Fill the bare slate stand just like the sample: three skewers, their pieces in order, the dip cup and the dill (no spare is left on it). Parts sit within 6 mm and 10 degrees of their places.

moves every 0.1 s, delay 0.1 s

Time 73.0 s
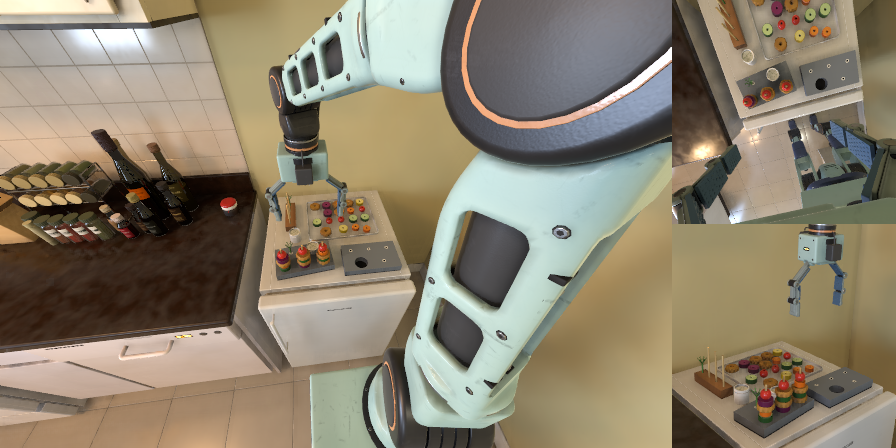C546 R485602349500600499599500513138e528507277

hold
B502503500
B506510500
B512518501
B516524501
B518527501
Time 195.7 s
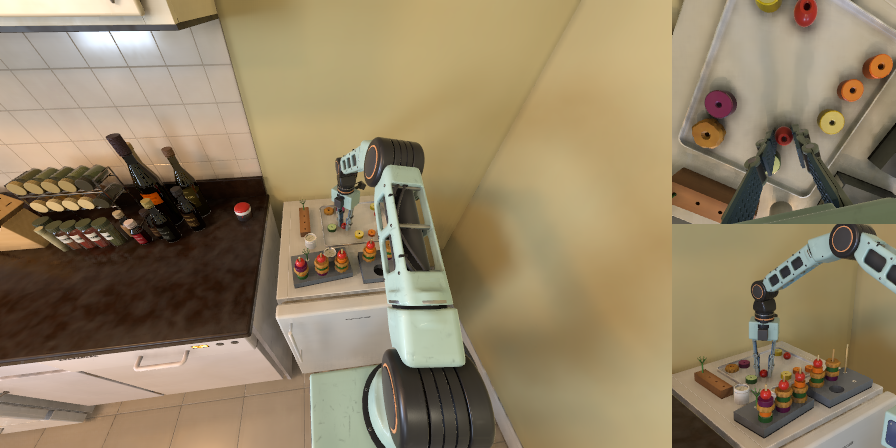C546 R510678416500600500579500438027e528561343

R500500500500500500496
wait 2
R500492500
R501483499
R508472492
R517466484
R525464477
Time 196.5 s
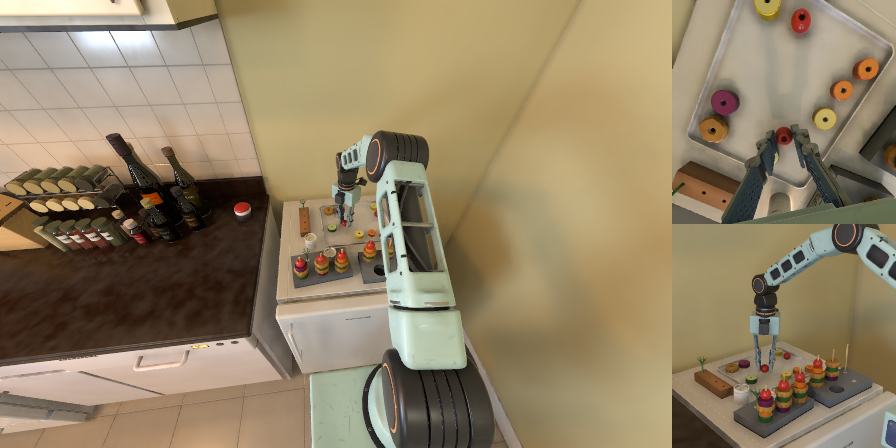C546 R514667412500600500579500438027e531551338

R530467472
R534470469
R536472467
R536474466
R536476466
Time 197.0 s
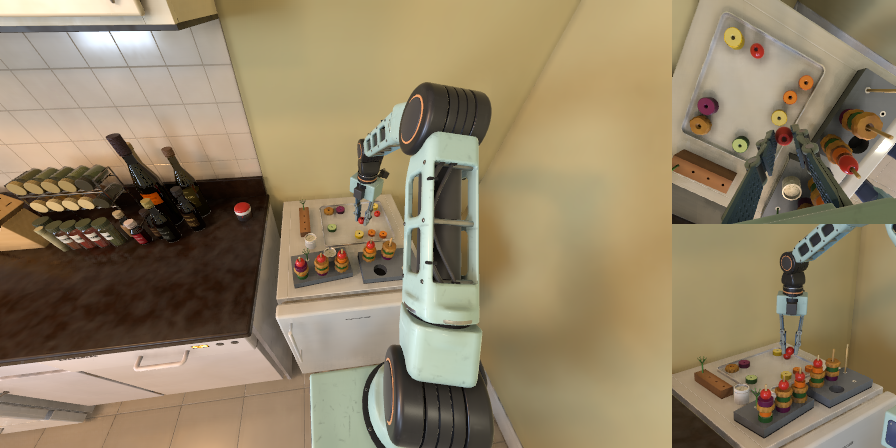C546 R530652397500600501579501438027e541531322

R536478467
R535480468
R529484473
R523487478
R516492485
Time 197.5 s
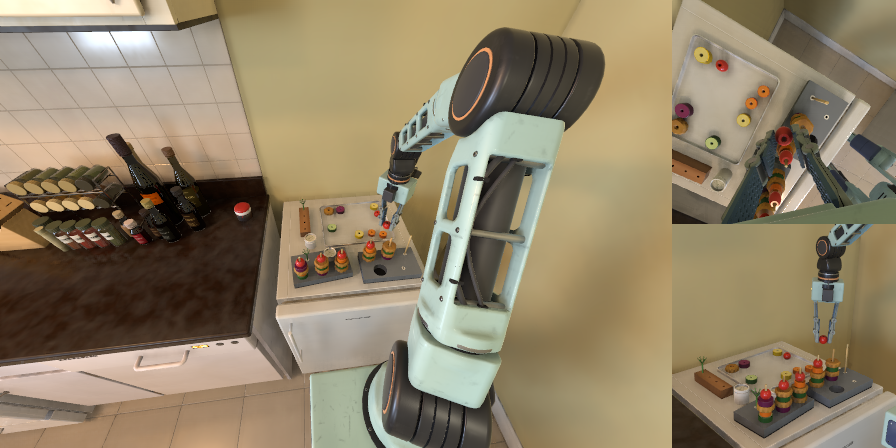C546 R548641381500600500579501438027e546520307

R510495491
hold
R501499500
R500500500
R500500500
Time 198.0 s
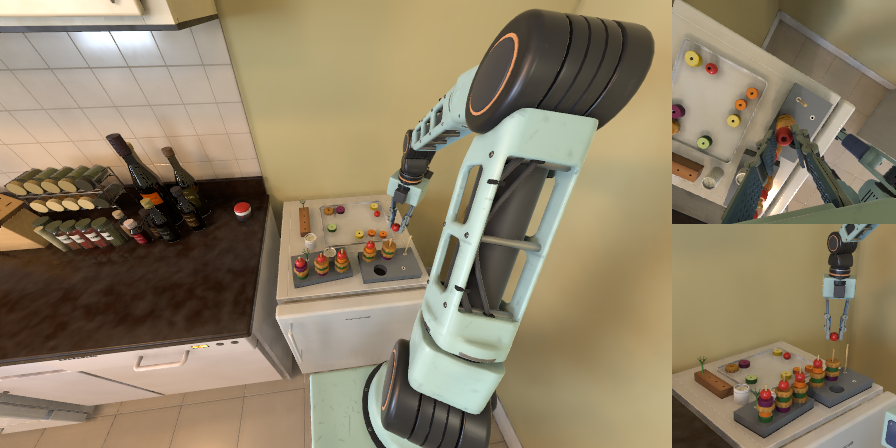C546 R552639377500600499579500438027e547519305

hold
R498500498
R497501496
R495503494
R494505492
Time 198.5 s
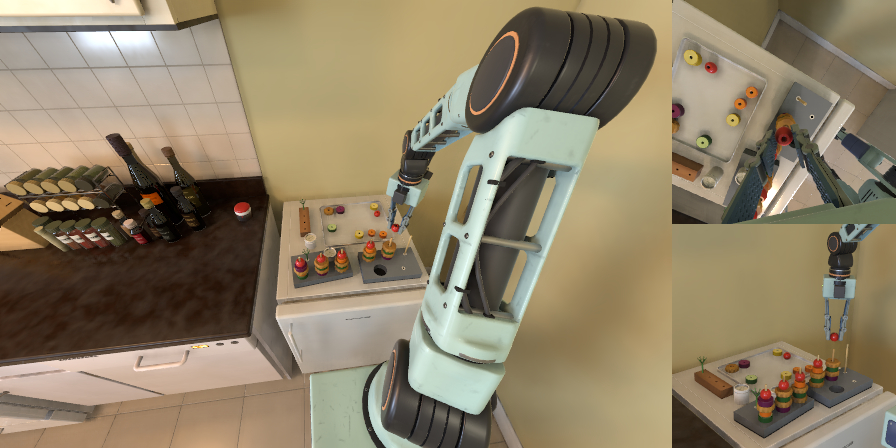C546 R550639376500600500579500438027e546518304

R495507494
R497508496
R499509498
R500509500
R500510500
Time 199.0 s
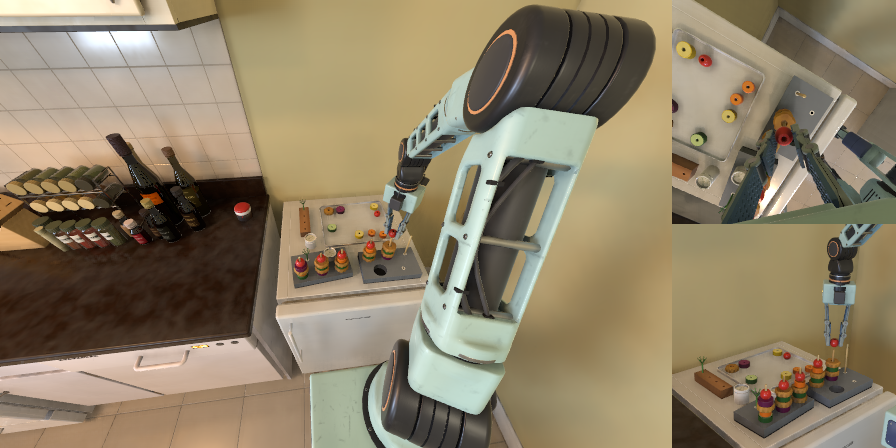C546 R549643374500600500579500438027e546518305

R500511500
R500512500
R500514500e506506507
R500516500
R501516500
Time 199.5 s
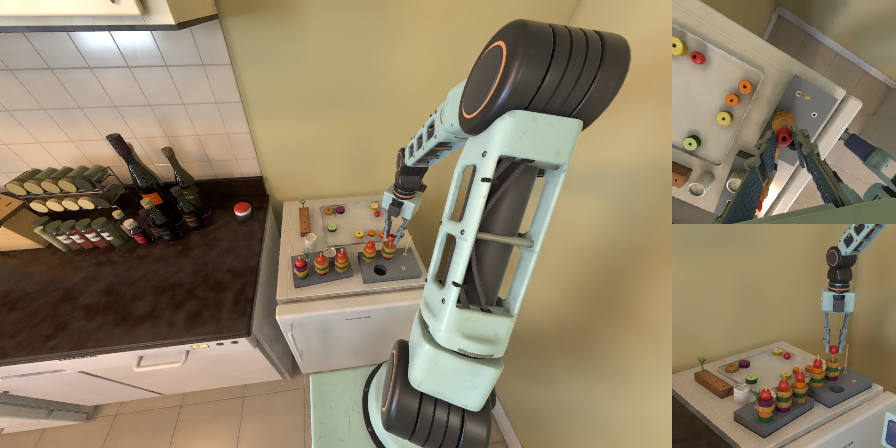C546 R549650374500600499579500438027e548521309

R500513500
R500509501
R500504500
hold
hold
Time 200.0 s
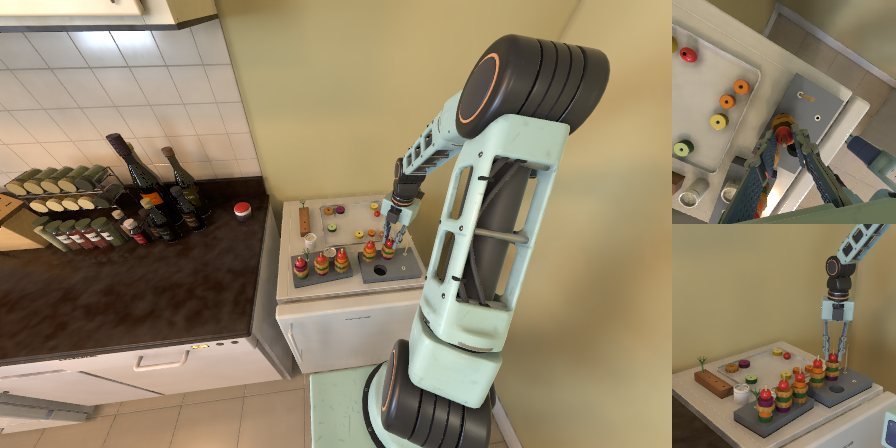C546 R549655374500600500579500438027e548523311

R500501500500500500515
R500501500500500500510
hold
hold
hold
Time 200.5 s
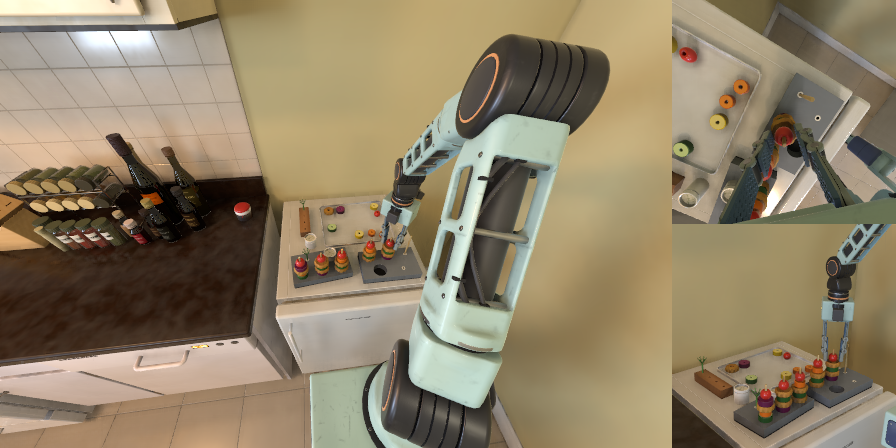C546 R549655374500600500579500438037e548523311

hold
R500492500
R500484500
R499475501
R496470503
R488474509
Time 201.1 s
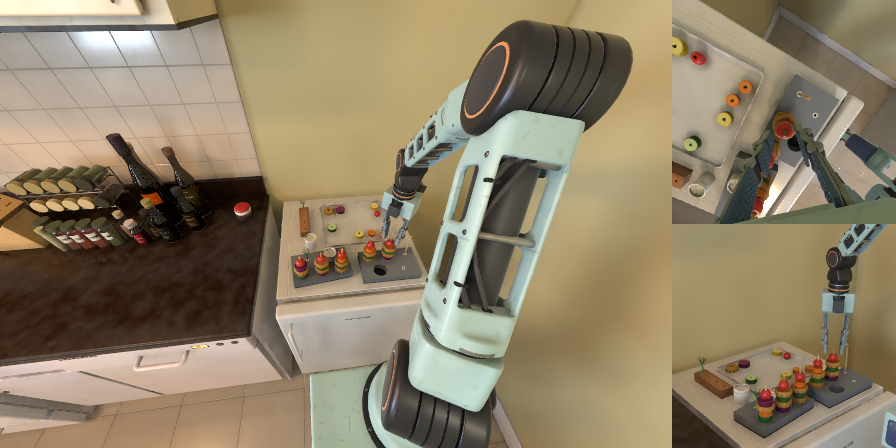C546 R548645375500600500579500438037e547519306

R479484516499501500500
R470495524
R462504529500502500509
R459512530
R460517531500502500500
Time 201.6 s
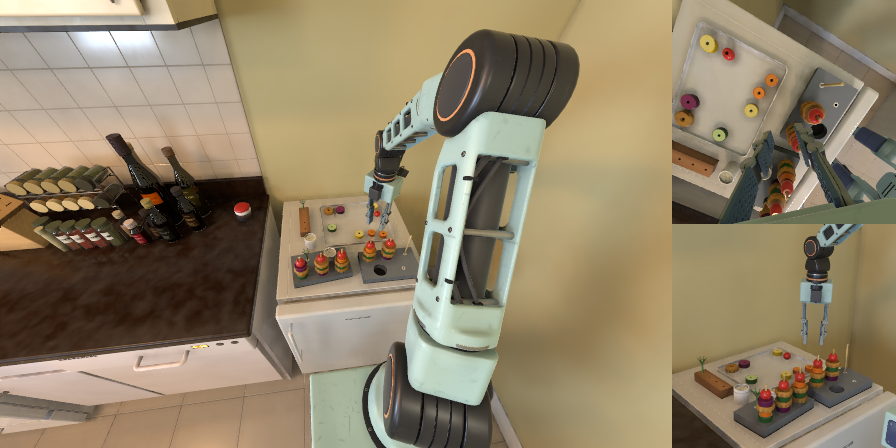C546 R531643387500600499577499436045e540524315

R461520531500502501500
R461522530501502501500
R462523529501502500500
R463525528501502500500
R465527527
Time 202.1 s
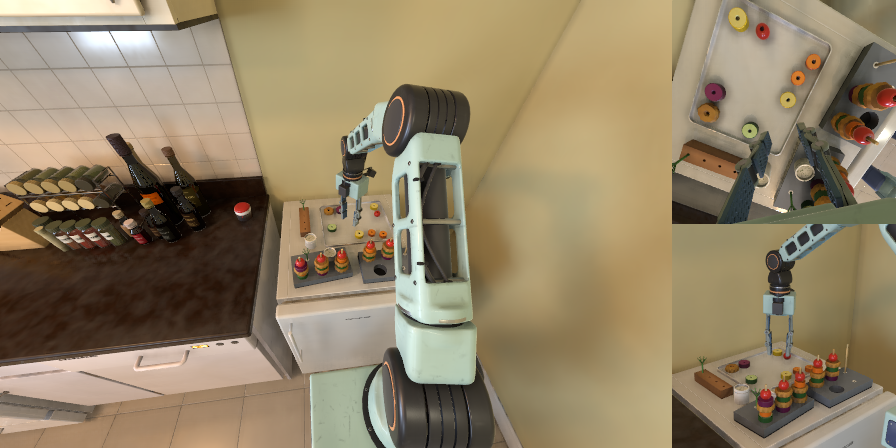C546 R510656403500600498574499433046e529540331

R468526525502501500500
R474523520502502500500
R480520515501501501500
R488515510
R494510505
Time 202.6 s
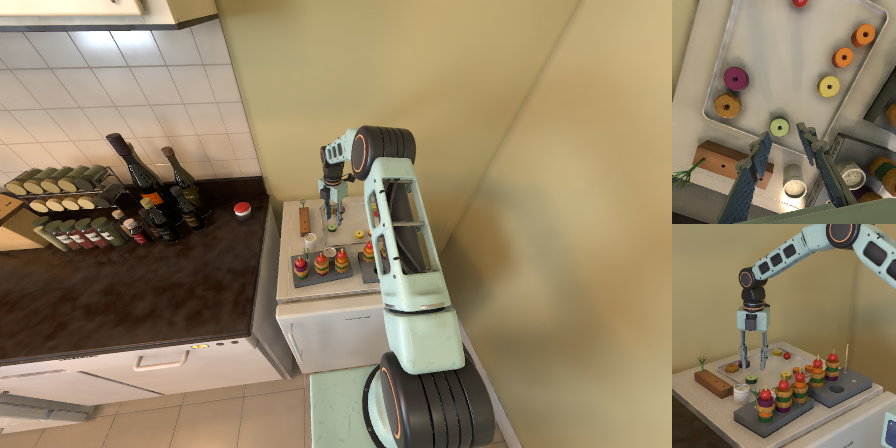C546 R497668413500600499573499432046e521556340

R498505502
hold
hold
hold
R499502500
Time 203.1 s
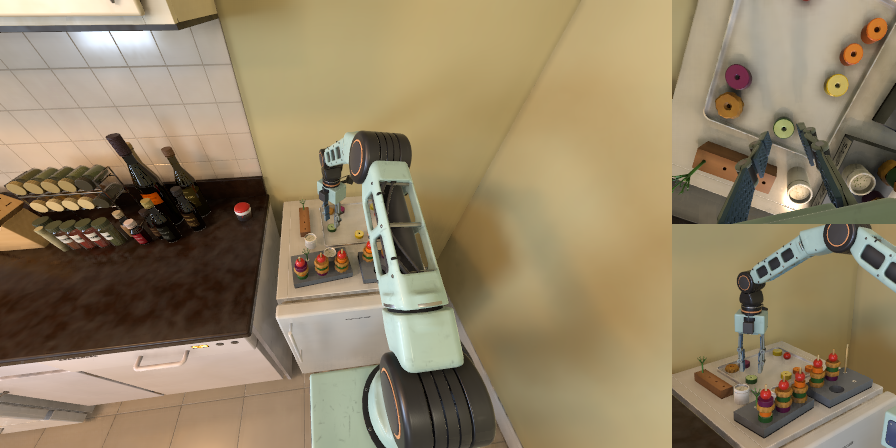C546 R497669414500600499573500432046e521556340

R499505500
R500510500
R500513500
R500515500
R500515500
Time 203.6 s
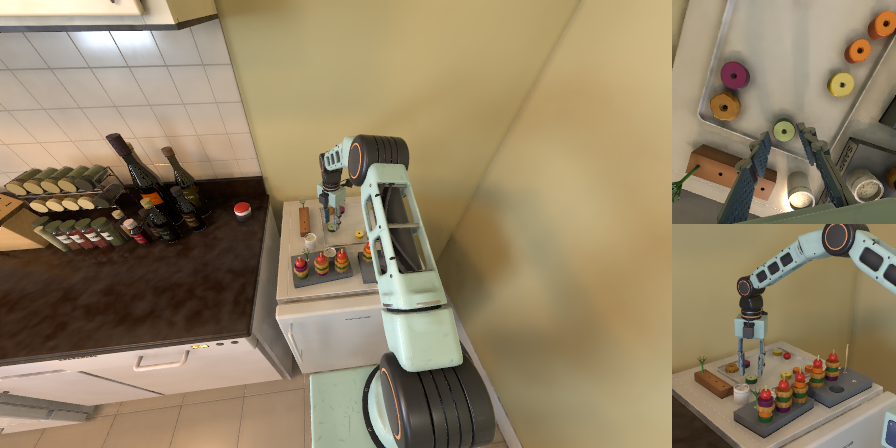C546 R497675413500600499573500432046e520560342

R501511500
R501507500
hold
hold
R500500500500500500487
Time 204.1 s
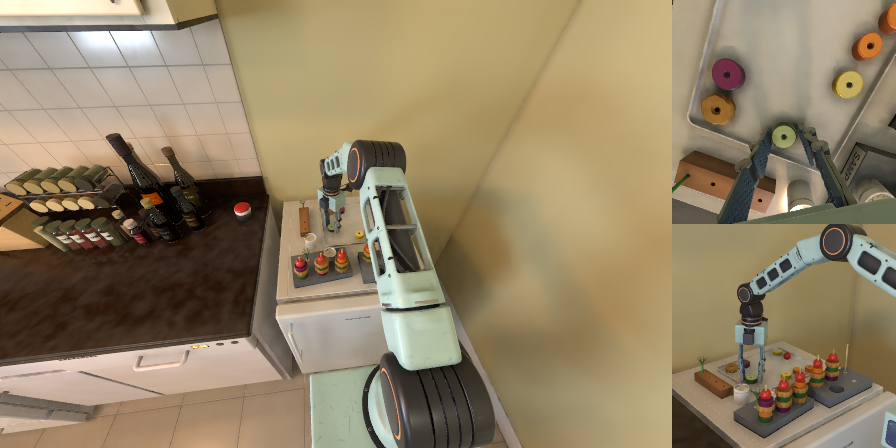C546 R497678414500600499573500432046e520561343

hold
hold
hold
hold
R500499500500500500495
hold
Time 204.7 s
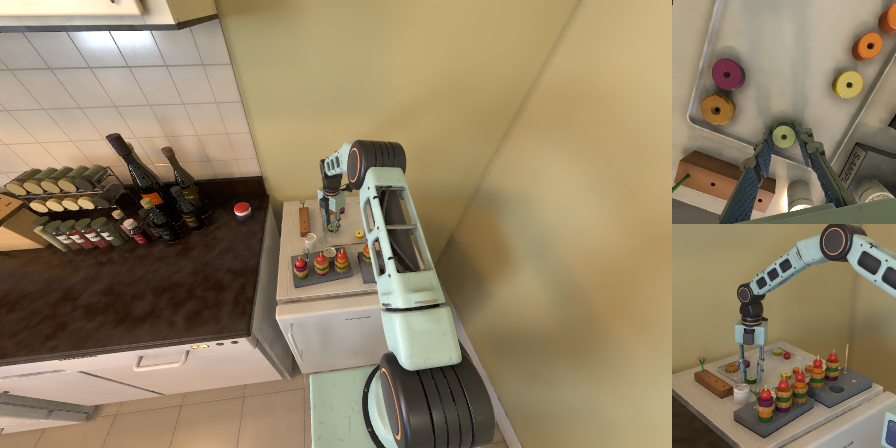C546 R497678413500600499573500432037e520561343

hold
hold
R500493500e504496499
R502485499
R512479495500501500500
